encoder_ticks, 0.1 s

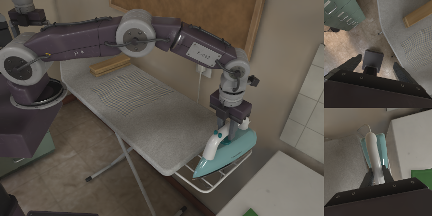R joints 89 68 46 7 59 -48, 97 -741 998, 11 -11 -99, -70 -71 0, 29. L joints -31 30 91 0 58 31, 406 -28 1123, 0 0 -100, 0 -100 0, 110. Torso joints 792. Camera -498 -547 1554, 79 2 -62, 4 -100 2
3061,2825,2574,2129,2722,1506,29,1693,2392,3089,2049,2710,2402,110,792

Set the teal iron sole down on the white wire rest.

3062,2843,2573,2133,2703,1503,0,1694,2391,3092,2049,2708,2401,110,792
